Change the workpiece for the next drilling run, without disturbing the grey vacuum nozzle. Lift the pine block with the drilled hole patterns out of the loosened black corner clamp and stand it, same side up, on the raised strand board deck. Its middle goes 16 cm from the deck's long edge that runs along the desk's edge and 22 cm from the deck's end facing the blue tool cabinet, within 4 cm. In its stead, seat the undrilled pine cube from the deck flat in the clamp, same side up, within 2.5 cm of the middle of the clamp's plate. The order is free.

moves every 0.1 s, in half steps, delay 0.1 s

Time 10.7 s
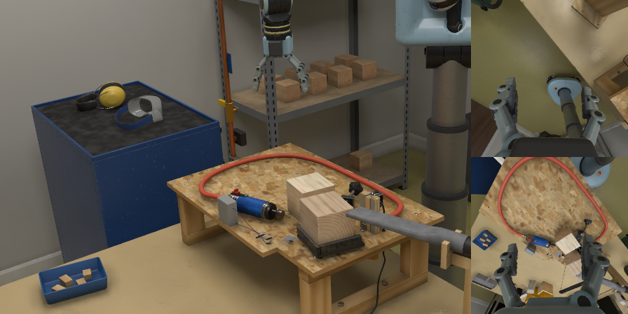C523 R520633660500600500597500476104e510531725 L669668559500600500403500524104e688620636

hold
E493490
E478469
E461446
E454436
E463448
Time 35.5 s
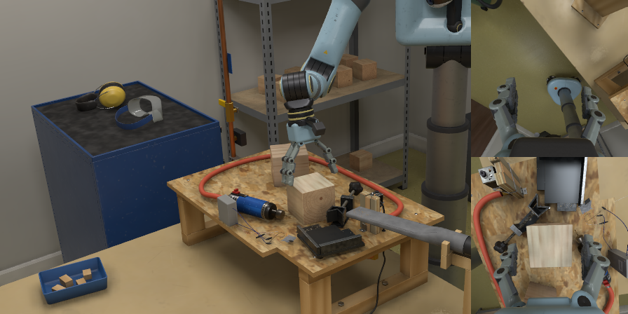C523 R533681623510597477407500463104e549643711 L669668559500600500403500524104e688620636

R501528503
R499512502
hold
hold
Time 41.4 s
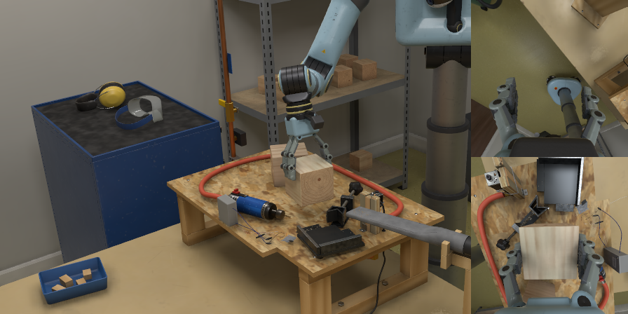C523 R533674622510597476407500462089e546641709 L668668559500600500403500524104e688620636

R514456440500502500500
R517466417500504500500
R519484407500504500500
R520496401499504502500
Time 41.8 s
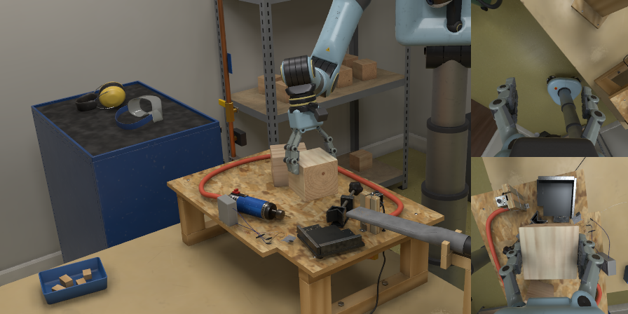C523 R535667610510597477407501464089e552637693 L669668559500600500403500524104e688620636

R520504401497506501500
R518526413
R514548431
R505552462499502502500
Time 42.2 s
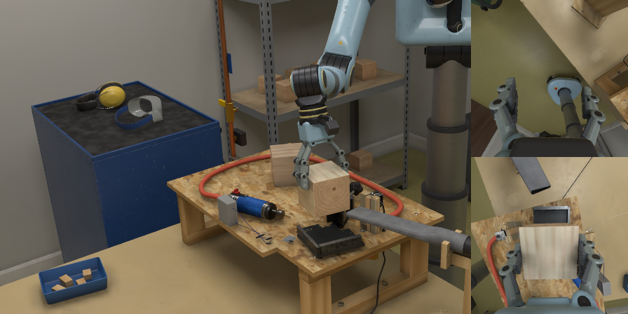C523 R538669593509597477406501466089e558630680 L668668559500600500403500524104e687620636

R500542487
R497536501
R497534505
R497526505
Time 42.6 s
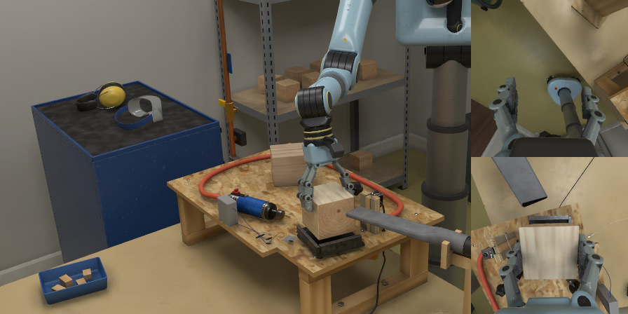C523 R539679587509597476406500467089e560628676 L668668559500600500403500524104e688620636

R499520506
R500510504
hold
hold
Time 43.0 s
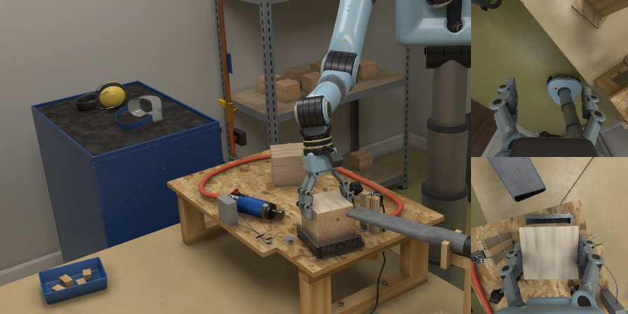C523 R539684588509597476406500467089e560629677 L668668559500600500403500524104e688620636

R501500503
R502502501
hold
hold
R500498500
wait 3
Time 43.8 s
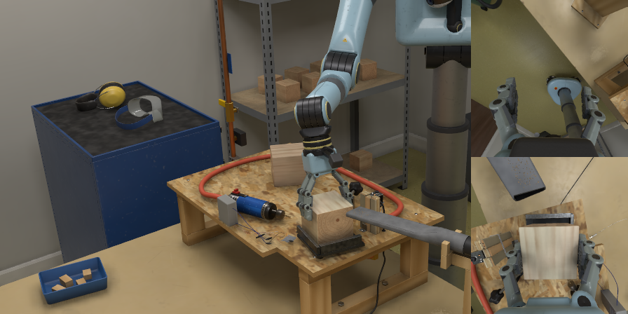C523 R539684588509597476406501467089e560629677 L669668559500600500403500524104e688620636

R500496500500500500500
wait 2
R501496503
R501496503500500500514
R501500503
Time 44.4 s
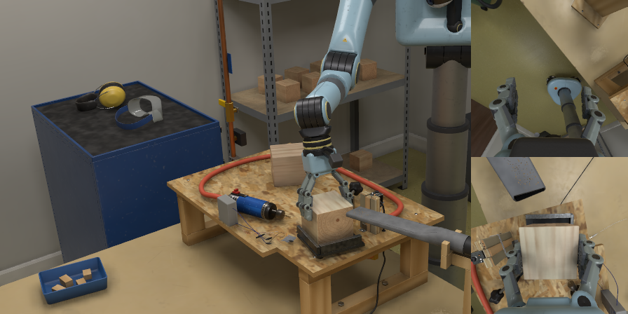C523 R539684588509597476406501467089e560628677 L668668559500600500403500524104e688620636

hold
hold
R500498500
R502494501
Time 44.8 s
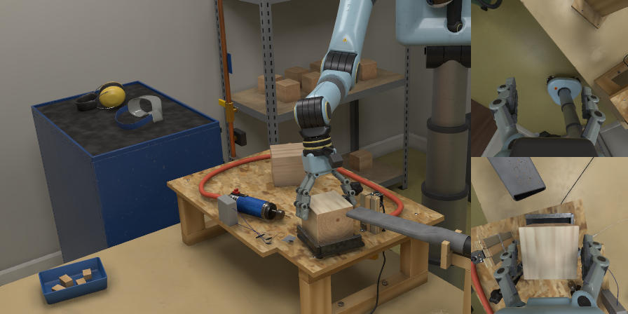C523 R539684588509597477406501467104e560628677 L668668559500600500403500524104e688620636

R504488502499500502500
R504474502
R504456500
R501436503
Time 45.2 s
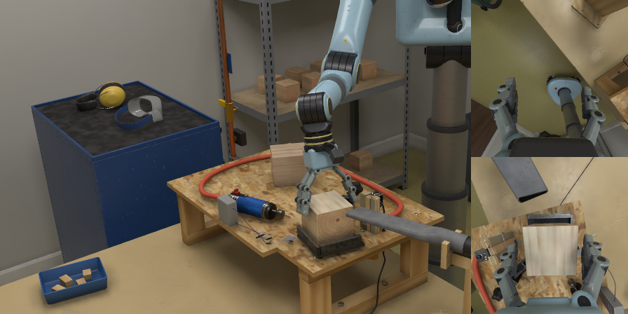C523 R539681588508597476406500467104e560629677 L668668559500600500403500524104e688620636

R496422507
R493426519
R490442529
R489468535
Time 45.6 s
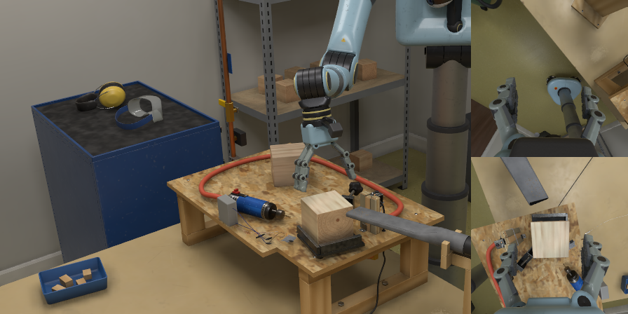C523 R538665591508597476406499467104e558629679 L669668559500600500403500524104e688620636

R489486530
R495498520
hold
R499498502
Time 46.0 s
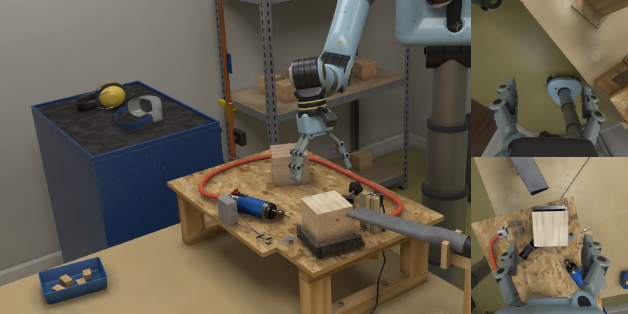C523 R537664595508597476406500467104e556631682 L668668559500600500403500524104e688620636

hold
hold
hold
hold
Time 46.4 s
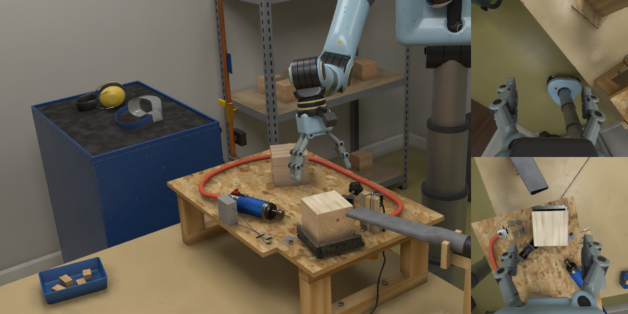C523 R537664595508597476406500467104e556631682 L669668559500600500403500524104e688620636

hold
hold
hold
hold
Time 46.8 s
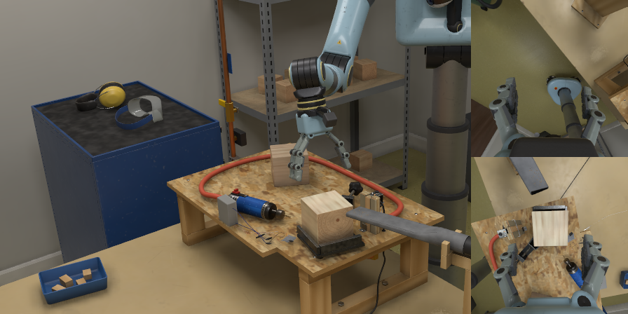C523 R537664595508597476406500467104e556631682 L669668559500600500403500524104e688620636

done
